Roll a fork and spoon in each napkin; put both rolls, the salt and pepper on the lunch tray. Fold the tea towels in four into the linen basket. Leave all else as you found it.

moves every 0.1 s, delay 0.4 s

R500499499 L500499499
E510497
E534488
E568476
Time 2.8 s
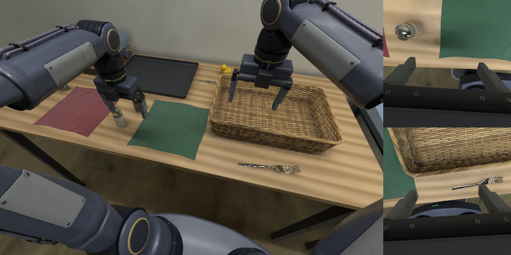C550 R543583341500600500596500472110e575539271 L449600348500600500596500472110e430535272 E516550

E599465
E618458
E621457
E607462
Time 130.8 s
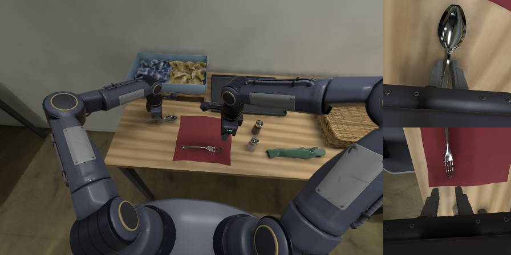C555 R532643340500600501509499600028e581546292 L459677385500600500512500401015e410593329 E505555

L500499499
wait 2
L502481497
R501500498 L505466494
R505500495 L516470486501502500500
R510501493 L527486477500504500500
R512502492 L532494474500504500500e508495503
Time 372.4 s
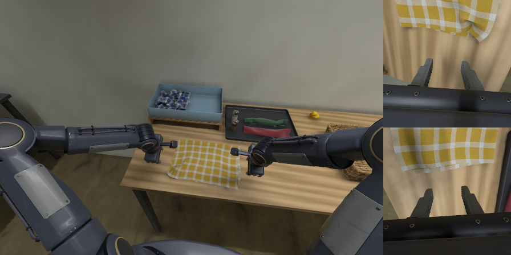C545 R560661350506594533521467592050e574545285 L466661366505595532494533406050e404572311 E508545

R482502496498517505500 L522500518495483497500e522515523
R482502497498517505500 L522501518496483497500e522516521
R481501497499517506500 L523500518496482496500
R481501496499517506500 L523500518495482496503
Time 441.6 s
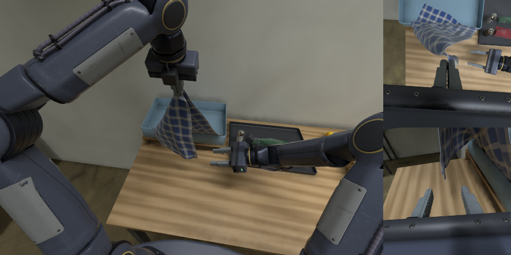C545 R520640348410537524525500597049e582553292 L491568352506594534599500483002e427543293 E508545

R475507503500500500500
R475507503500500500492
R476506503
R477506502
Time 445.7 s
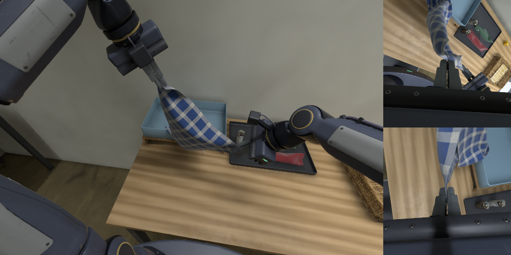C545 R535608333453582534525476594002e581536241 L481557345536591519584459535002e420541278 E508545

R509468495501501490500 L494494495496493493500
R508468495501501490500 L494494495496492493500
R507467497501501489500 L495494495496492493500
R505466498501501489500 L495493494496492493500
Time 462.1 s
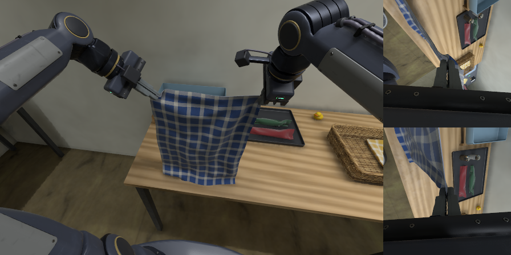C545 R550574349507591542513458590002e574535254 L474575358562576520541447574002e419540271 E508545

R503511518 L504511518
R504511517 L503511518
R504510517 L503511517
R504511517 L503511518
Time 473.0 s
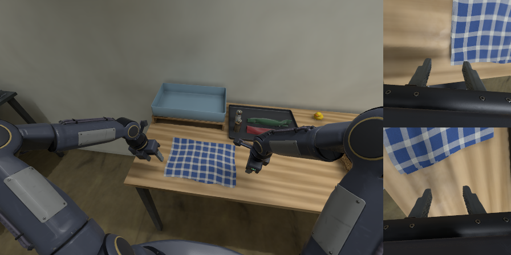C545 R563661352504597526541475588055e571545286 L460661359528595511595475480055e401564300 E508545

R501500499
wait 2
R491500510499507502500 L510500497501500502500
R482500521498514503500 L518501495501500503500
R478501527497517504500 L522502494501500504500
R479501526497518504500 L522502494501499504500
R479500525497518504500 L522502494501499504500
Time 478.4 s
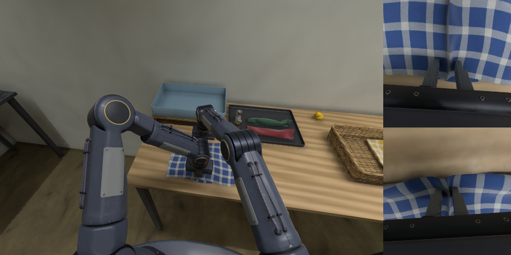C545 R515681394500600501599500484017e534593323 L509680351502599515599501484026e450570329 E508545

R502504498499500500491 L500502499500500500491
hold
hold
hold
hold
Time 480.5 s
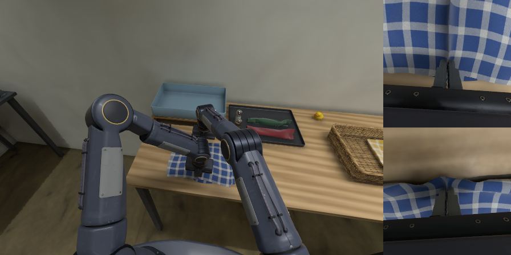C545 R515678393501600500599499484002e534591322 L509677350502599515599500484002e448568327 E508545

R501483498 L501484499
R501483498 L501484499
R501484499 L501485498
R500489499 L500490499
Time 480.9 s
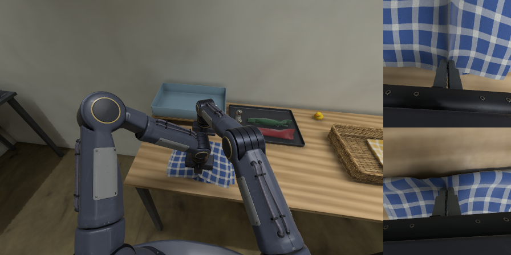C545 R515671393501600500599499484002e534587320 L508670350502599515599500484002e446565324 E508545

hold
L500500499
hold
hold
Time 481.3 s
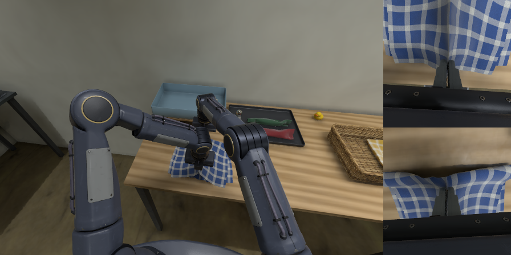C545 R515665393501600500599499484002e534584320 L509664350502599515599500484002e445562322 E508545

hold
R501506499 L500506499
R501512499 L500513500
R501515499 L501516500
R500514499 L501514499
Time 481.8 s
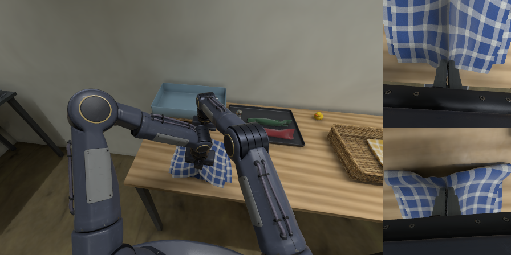C545 R515664393501600500599499484002e534584319 L509663350502599515599500484002e444562322 E508545

R500514499 L500514499
R500514499 L500515499
R500514499 L501516500e503511508
R500514500 L501516500e503512508
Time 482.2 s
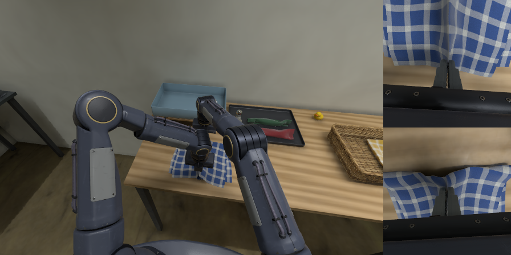C545 R515669393501600500599499484002e534586320 L509669350502599515599500484002e446564324 E508545

R500514500 L500515499e503510507
R501513499 L500513499
R501508499 L500509499
hold
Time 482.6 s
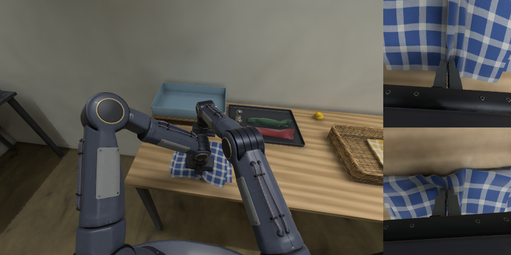C545 R515675393501600500599499484002e534589321 L509675351502599515599500484002e448567327 E508545

L500501499
hold
hold
hold
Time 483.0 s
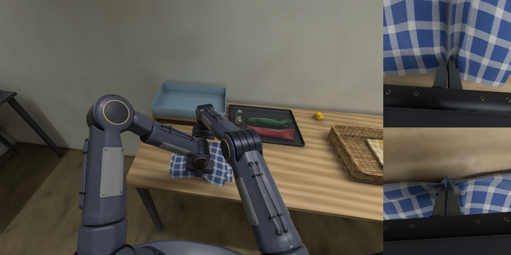C545 R515680394501600500599499484002e534592323 L509680351502599515599500484002e449570329 E508545

hold
hold
L500502499500500500517
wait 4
L500501499
L500501499500500500519
hold
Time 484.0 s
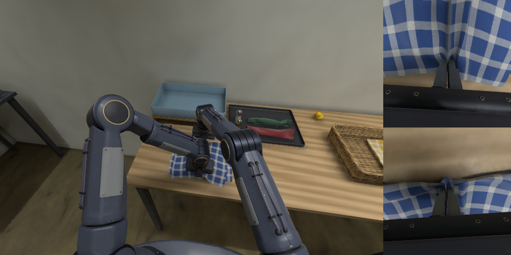C545 R515680394501600500599499484002e534593323 L509680351502599515599500484016e449570329 E508545

hold
hold
L500501498500500500519
hold
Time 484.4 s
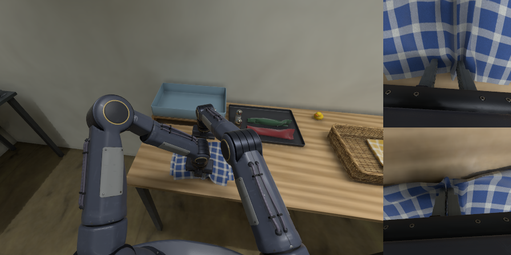C545 R515680394501600500599499484002e534593323 L509680351503599515599500484038e449570329 E508545

hold
hold
L501501499500500501520
hold
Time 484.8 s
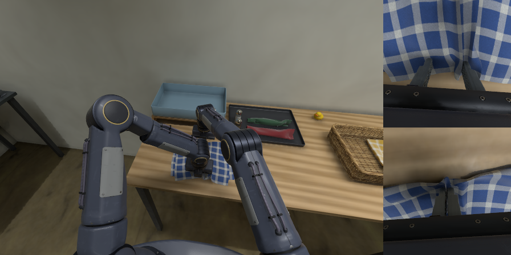C545 R515680394501600500599499484002e534593323 L509680351503599515599500484056e449570329 E508545

L500500499500500500500
hold
hold
hold
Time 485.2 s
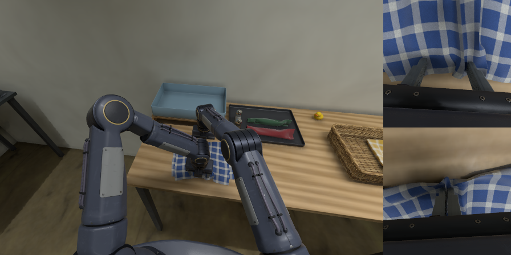C545 R515680394501600500599499484002e534593323 L509680351502599515599500484076e450570329 E508545

R501498499500500500514 L500495499
R501496498500500500518 L500490499
R501494498 L500487499
R502493497 L499487499500500500484
R507490494 L494488502499500500500
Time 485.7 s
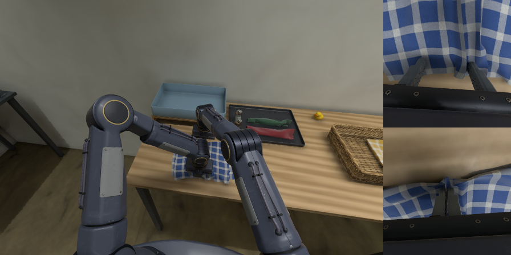C545 R515680394501600500599499484002e534592322 L509680351503599515599500484076e449570329 E508545

R513487490 L487490504498500501469
R516486488 L484492505497500501500
R517485487 L484492505497500500460
R517485488 L484492505497500500471
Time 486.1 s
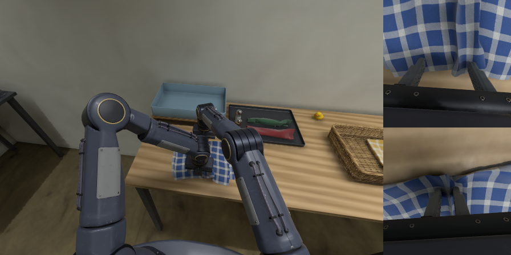C545 R516677393501600500599499484020e534589321 L508675351503599515599500484076e446567326 E508545

R517487487500500500496 L484492505497500501479
R515494479 L485497505497500501500
R513501470500500500492 L486502505498500501494e488507503
R512504467 L486504505498500501500e489508503
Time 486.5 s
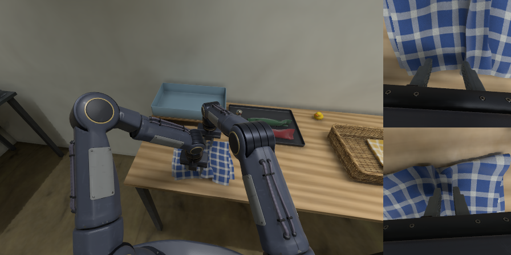C545 R522672389501600500599499484020e538581319 L502672353502599511599500484045e441566325 E508545

R512505466499500500493 L485504505498500500494
R512505467 L486504504498500500500
R512505466500500500500 L486504504498500501496
R512505465e503483487 L486505504497500501500
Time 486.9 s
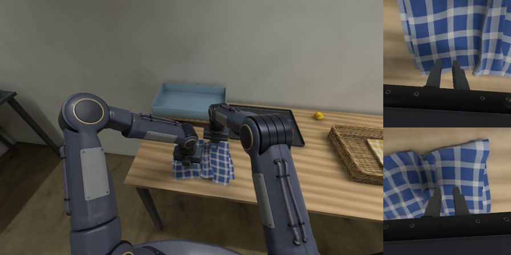C545 R528670381500600500599500484016e542571314 L496670355501600507599500484018e436567324 E508545

R511505466500500500492 L486505505498500500494
R511505465 L485504506498500500500
R510506468 L487504504498500501500
R507509479 L492507502
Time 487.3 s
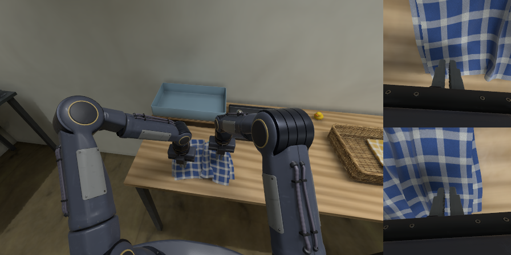C545 R533672366500600500599500484008e545562308 L489672358500600504599500484006e432569325 E508545

R502512493 L497511500
R501514499 L500514500
R500512499 L501513499
R500507499 L501507499
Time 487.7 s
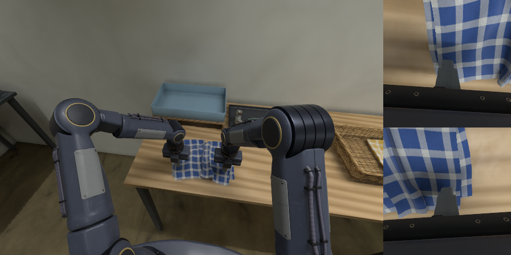C545 R538675352500600500599500484000e547556303 L483675360500600500599500484000e429571325 E508545

hold
hold
hold
hold
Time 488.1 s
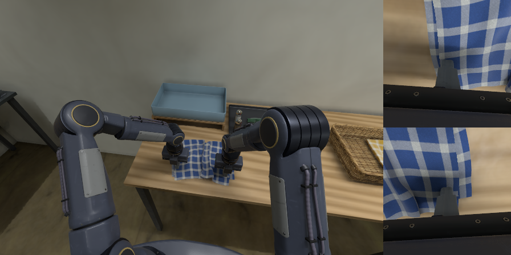C545 R538680351500600500599500484000e547558305 L482681361499600500599501484000e430574327 E508545

R504503498 L497501499
R507503498 L494501500
R510503498 L493501501
R511503498 L493501501
R511503497 L492501501
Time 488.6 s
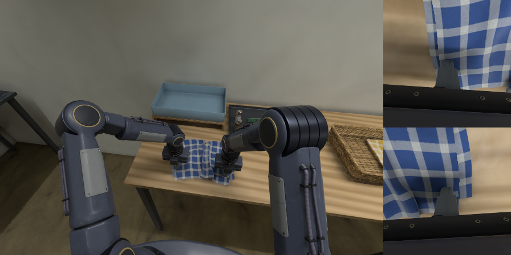C545 R539680351501600500599499484000e547558305 L483681361499600500599501484000e430574328 E508545

R511503497 L492501500e492503499
R511503497 L492501500
R511503497 L492501501
R512503497 L492501501
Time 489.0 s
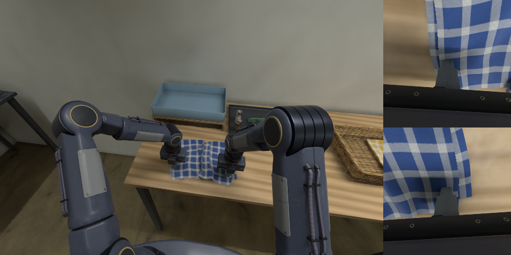C545 R542680351500600500599500484000e550558305 L479680362500600500599500484000e428574327 E508545

R511503497 L492501501
R508503498 L494501500
R505503498
hold
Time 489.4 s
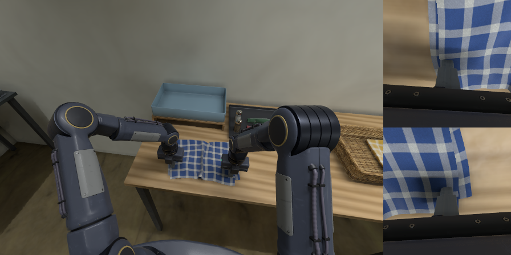C545 R546681350500600500599500484000e552558305 L477681363500600500599500484000e425575326 E508545

hold
hold
hold
R503499498 L499496499
R503496497 L500491499
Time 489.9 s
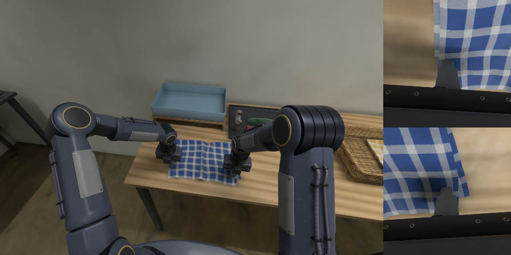C545 R547681350500600500599500484000e553558305 L475681363500600500599500484000e424575326 E508545

R502492497 L502487499
R502491497 L505487501500501500500
R504493497 L517489508500506500500
R506497497 L532492515500511500500
R507500497 L540494517500514500500
R507500496 L540494517500514500500e526517517
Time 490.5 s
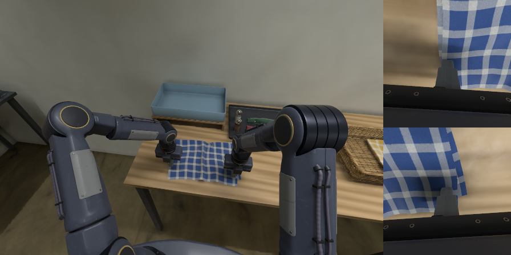C545 R548679349500600500599500484000e553556303 L475678362500600500599500484000e424573324 E508545

R507499496 L539494517500514500500e527518516
R506499496 L539494518501514500500e529518515
R506500496 L540494518501514500500
R507500496 L541494518500514500500
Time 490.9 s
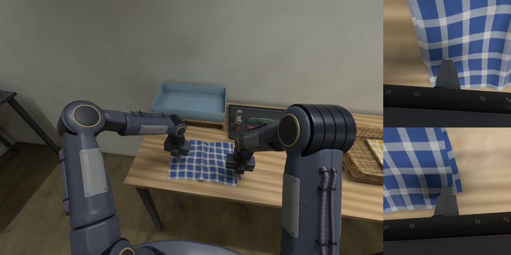C545 R550678348500600500599500484000e555555302 L489674369500600500595500468000e434577330 E508545

R507499497 L540494517500514500500
R506499497 L539495516501514500500
R503502497 L536499510501512500500
R501504498 L533504503501510499500
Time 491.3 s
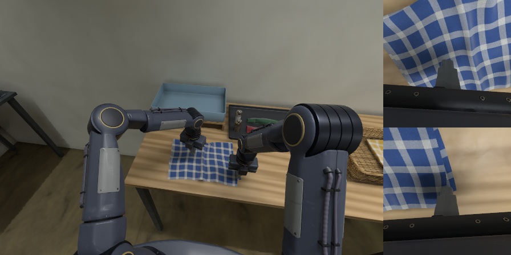C545 R553678347500600500599500484000e557554301 L506671377500600500586500449000e448585336 E508545

R499505499 L533507500501509499500
R499504499 L533507500500509500500
R500504499 L533506500500508500500
R500504499 L534506500501508500500
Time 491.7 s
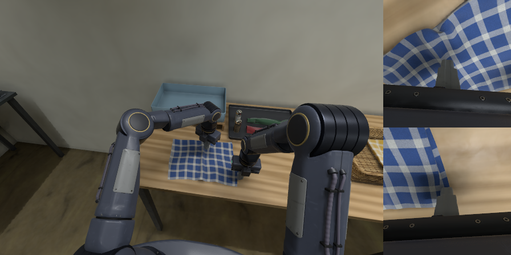C545 R555678346500600500599500484000e558554301 L520670383499600500576500435000e459590338 E508545

R500505499 L532506500501509500500
R499505500 L530506500500508500500
L519508500500505500500
L506511500
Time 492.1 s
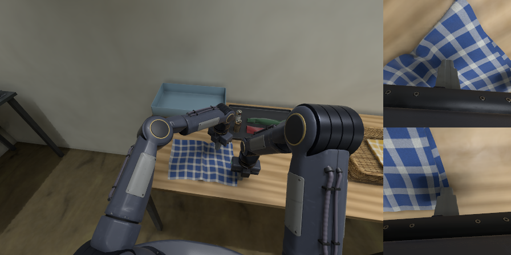C545 R555680346500600500599500484000e557556303 L534673383500600500566500425000e473596337 E508545

L499512500
L499511500
L500506499
L499501499
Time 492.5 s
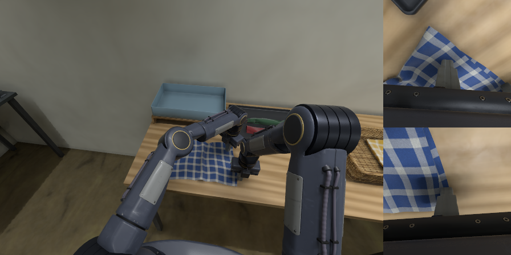C545 R555681347500600500599500484000e557556304 L546677384499600500558500418000e488605334 E508545

hold
hold
L500500502501500499500
L501500505502500499500
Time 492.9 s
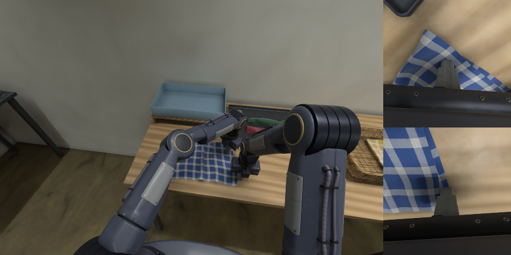C545 R555681347500600500599500484000e557556304 L547681384499600500558500418000e488607334 E508545

L501500507502500500500
L501500507502500500500
L501500507502500500500
L501501507502500500500
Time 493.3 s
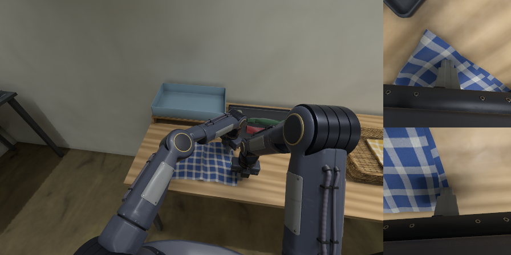C545 R555681347500600500599500484000e557556304 L547681385500600501558501418000e488607334 E508545

L501501506502500500500
L500500506503500499500
L501501507
L501501507502500500500
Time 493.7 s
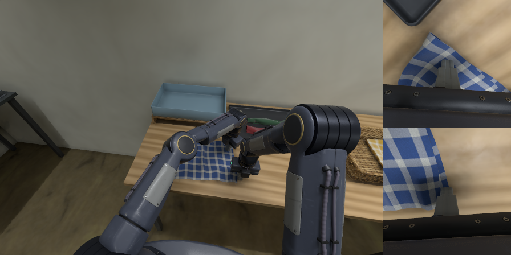C545 R555681347500600500599500484000e557556304 L548681388500600504558503418000e491609333 E508545

L501501504
hold
hold
hold
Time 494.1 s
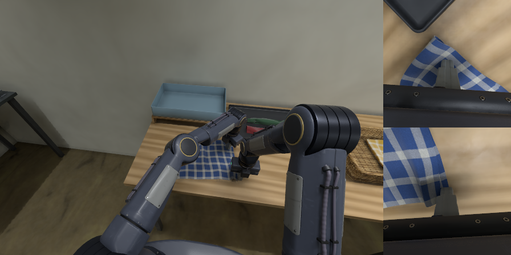C545 R555681347500600500599500484000e557556304 L548680391501600506557505418000e493610332 E508545

R501500498 L499497500
R501497498 L499494500
R501493497 L499491499
R501490497 L499490497
R502489497 L498490497
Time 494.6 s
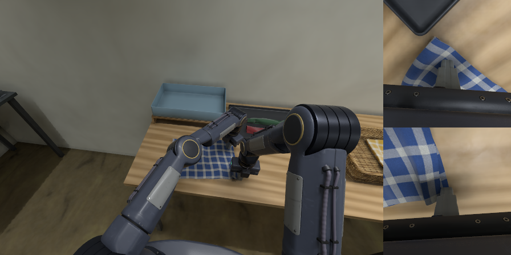C545 R555681347500600500599500484000e557556304 L548680391501600507557505418000e493611332 E508545

R501490498500500500514 L496490499500498499514
R496489500501499500510 L485489500500492499510e479489509
R491487502502499499518 L472488500500486499518e466483513
R488486503502499499500 L465486500500484499500e463479511
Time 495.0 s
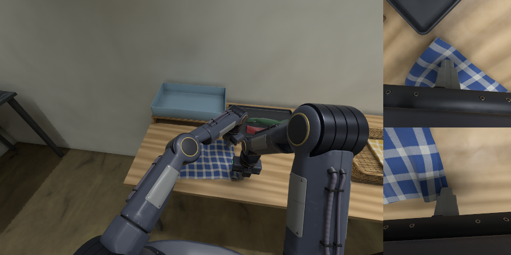C545 R556677346500600500599500484000e558554301 L548677391501600507557505418000e492608332 E508545

R488486503502499500516 L464486500499483499524e465480508
R490486503503499500500 L467486500499483499500e468482505
R490488503502499499514 L467487501499483499523
R489487503502499499500 L465487501499482499500
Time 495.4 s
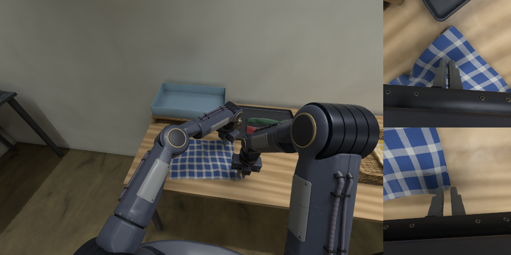C545 R553672346501600502599499486010e557551297 L538671391501600507571505429014e479599336 E508545

R489485503503500500509 L465486501499482499532
R489486502503499500500 L465486500499482499500
R489487502502499499509 L466486501499483499521
R490486503502499499500 L467486501499483499500
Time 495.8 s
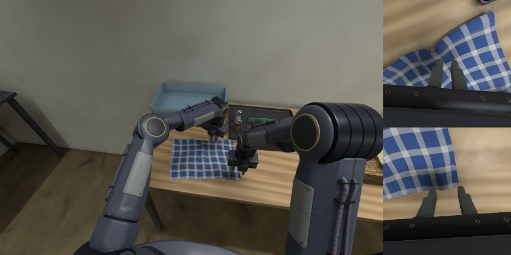C545 R549668348502600505599499487037e555549295 L526667392501600506585503447014e469594338 E508545

R490487503502499500500 L469488501499484499500
R494492501 L480492500500490500500e486496498
hold
hold
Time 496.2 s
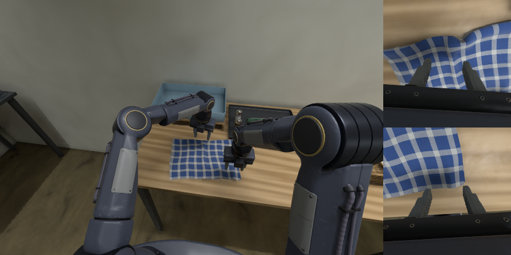C545 R545662349502600508599499488055e553546291 L511661393501600505596501471055e457586337 E508545

hold
R489506500500499500505 L504505501499498500505
R478512501499498500500 L508512503499496500500
R474515502499497500500 L510515503499496500500
